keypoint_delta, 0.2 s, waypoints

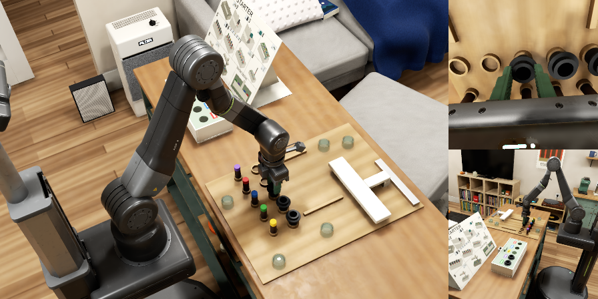R 40 1367 1041, 0 100 0, 42 0 -91, 32. Base. Camera 1432, -6 75 66, 100 8 0

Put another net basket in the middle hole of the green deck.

R490460515514501471487501528 B500499500
